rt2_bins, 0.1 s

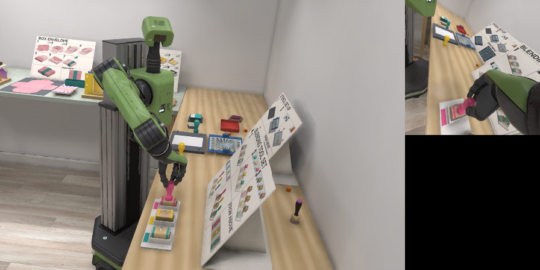R 493 -400 102, 0 0 -100, 16 99 0, 18, tips 14 29 124, 24 61 125, 6 62 125, -10 42 56. Base. Camera 1076 -1162 675, -49 78 -39, 82 56 10

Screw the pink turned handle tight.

0 129 128 126 130 131 114 249 128 128 128 128 128 128 128 128 128 128 128 128 128 128 128
